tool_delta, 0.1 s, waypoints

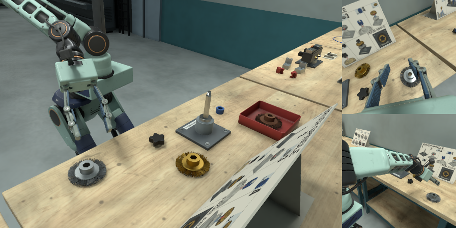R -177 358 518, 39 61 -69, -87 0 -49, 64. Base. Camera 497, 3 51 86, 100 -6 0

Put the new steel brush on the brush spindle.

R449529521497500502500 B500500500
